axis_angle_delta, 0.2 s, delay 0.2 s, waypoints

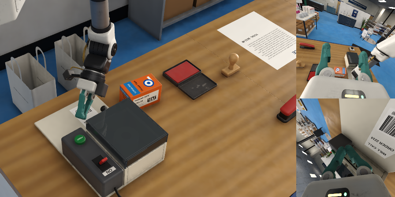R 343 -294 71, -19 -75 -64, 24 59 -77, 0. L 464 -1 412, 55 -83 -7, -83 -56 5, 72. Camera 516 -1106 951, 0 71 -70, 99 7 7

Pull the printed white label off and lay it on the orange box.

right position: 1.3 1.7 -2.0; rotation: -0.12 -0.50 -0.86 17.4; gripper: 0.1
left position: 0.0 0.0 0.0; rotation: -0.17 -0.95 -0.27 0.1
